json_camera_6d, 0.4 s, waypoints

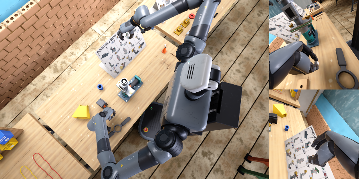R -55 -353 1121, 0 29 96, -100 6 -2, 33, tips 17 22 123, 26 72 125, 6 72 124, -13 40 67. L -162 191 1219, 16 35 93, -37 89 -27, 1, tips 15 -33 123, 24 -55 125, 6 -45 64, -13 -42 57. Base. Camera 1302, 0 -29 -96
{"right": {"position": [-0.055, -0.353, 1.121], "rotation": [0.068, 0.954, -0.293, -0.998, 0.065, -0.020], "gripper": 0.033, "thumb": [0.017, 0.022, 0.123], "index": [0.026, 0.072, 0.125], "middle": [0.006, 0.072, 0.124], "ring": [-0.013, 0.040, 0.067]}, "left": {"position": [-0.162, 0.191, 1.219], "rotation": [0.915, 0.300, -0.268, -0.370, 0.889, -0.269], "gripper": 0.001, "thumb": [0.015, -0.033, 0.123], "index": [0.024, -0.055, 0.125], "middle": [0.006, -0.045, 0.064], "ring": [-0.013, -0.042, 0.057]}, "base": [0.000, 0.000, 0.000]}

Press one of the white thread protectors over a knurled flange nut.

{"right": {"position": [-0.055, -0.353, 1.121], "rotation": [0.069, 0.954, -0.292, -0.998, 0.066, -0.020], "gripper": 0.034, "thumb": [0.017, 0.022, 0.123], "index": [0.026, 0.072, 0.124], "middle": [0.006, 0.072, 0.124], "ring": [-0.013, 0.040, 0.067]}, "left": {"position": [-0.143, 0.183, 1.203], "rotation": [0.766, 0.540, -0.349, -0.629, 0.742, -0.231], "gripper": 0.000, "thumb": [0.018, -0.043, 0.120], "index": [0.023, -0.046, 0.121], "middle": [0.006, -0.045, 0.064], "ring": [-0.013, -0.042, 0.057]}, "base": [0.000, 0.000, 0.000]}
